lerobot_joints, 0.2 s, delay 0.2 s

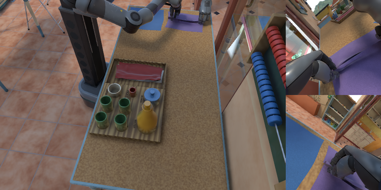R joints 66 0 -68 74 70 -56 -15, 445 288 17, 1 0 -100, -9 100 0, 0, tips 23 38 124, 24 54 123, 6 50 120, -13 40 67. L joints 59 65 -64 68 123 -62 -69, 633 322 18, 0 -2 -100, -32 95 -2, 0, tips 23 -39 124, 24 -55 124, 6 -49 119, -13 -40 67. Torso joints 597. Base. Camera 736 -952 836, -22 54 -81, 92 39 0
{"right_j1.pos": 65.8, "right_j2.pos": -0.1, "right_j3.pos": -68.5, "right_j4.pos": 74.5, "right_j5.pos": 69.5, "right_j6.pos": -56.1, "right_j7.pos": -15.4, "right_grip.pos": 0, "right_thumb_x.pos": 22.6, "right_thumb_y.pos": 38.4, "right_thumb_z.pos": 123.6, "right_index_x.pos": 24.2, "right_index_y.pos": 54.4, "right_index_z.pos": 122.6, "right_middle_x.pos": 5.6, "right_middle_y.pos": 50.1, "right_middle_z.pos": 119.8, "right_ring_x.pos": -13.1, "right_ring_y.pos": 40.1, "right_ring_z.pos": 67.0, "left_j1.pos": 58.5, "left_j2.pos": 64.7, "left_j3.pos": -64.1, "left_j4.pos": 68.2, "left_j5.pos": 123.2, "left_j6.pos": -61.6, "left_j7.pos": -69.4, "left_grip.pos": 0, "left_thumb_x.pos": 22.5, "left_thumb_y.pos": -39.0, "left_thumb_z.pos": 123.6, "left_index_x.pos": 24.2, "left_index_y.pos": -55.2, "left_index_z.pos": 123.9, "left_middle_x.pos": 5.6, "left_middle_y.pos": -49.1, "left_middle_z.pos": 119.2, "left_ring_x.pos": -13.1, "left_ring_y.pos": -40.5, "left_ring_z.pos": 66.7, "t1.pos": 597.4, "forward.pos": 0.0, "left.pos": 0.0, "turn_left.pos": 0.0}

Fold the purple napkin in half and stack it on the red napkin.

{"right_j1.pos": 67.4, "right_j2.pos": -0.3, "right_j3.pos": -66.6, "right_j4.pos": 74.0, "right_j5.pos": 72.3, "right_j6.pos": -58.6, "right_j7.pos": -16.9, "right_grip.pos": 0, "right_thumb_x.pos": 23.3, "right_thumb_y.pos": 43.3, "right_thumb_z.pos": 122.2, "right_index_x.pos": 23.2, "right_index_y.pos": 48.8, "right_index_z.pos": 120.2, "right_middle_x.pos": 5.6, "right_middle_y.pos": 48.9, "right_middle_z.pos": 119.2, "right_ring_x.pos": -13.1, "right_ring_y.pos": 40.1, "right_ring_z.pos": 67.1, "left_j1.pos": 60.5, "left_j2.pos": 66.6, "left_j3.pos": -65.6, "left_j4.pos": 70.6, "left_j5.pos": 123.4, "left_j6.pos": -61.6, "left_j7.pos": -68.6, "left_grip.pos": 0, "left_thumb_x.pos": 23.5, "left_thumb_y.pos": -43.7, "left_thumb_z.pos": 122.2, "left_index_x.pos": 24.2, "left_index_y.pos": -50.0, "left_index_z.pos": 121.9, "left_middle_x.pos": 5.6, "left_middle_y.pos": -48.7, "left_middle_z.pos": 119.0, "left_ring_x.pos": -13.1, "left_ring_y.pos": -40.4, "left_ring_z.pos": 67.3, "t1.pos": 597.8, "forward.pos": 0.0, "left.pos": 0.0, "turn_left.pos": 0.0}
